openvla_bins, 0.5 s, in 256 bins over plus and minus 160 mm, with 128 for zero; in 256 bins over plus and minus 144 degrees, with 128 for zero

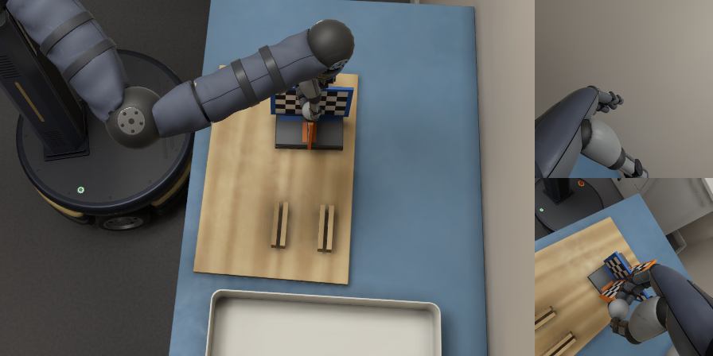R 78 -127 1282, 13 70 70, -24 -66 71, 25, tips 15 26 124, 24 66 125, 6 66 125, -10 43 56, -22 42 50. L 40 -643 1345, 59 70 -40, -81 55 -23, 96, tips 15 12 123, 21 -106 124, 4 -106 125, -13 -107 122, -28 -104 102. Camera 1375, -2 -36 -93

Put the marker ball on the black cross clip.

132 78 163 128 125 121 27 128 128 128 128 128 128 128 128 128 128 128 128 128 128 128 128 128 128 128 128 128 255 128 128 128 128 128 128 128 128 128 128 128 128 128 128 128
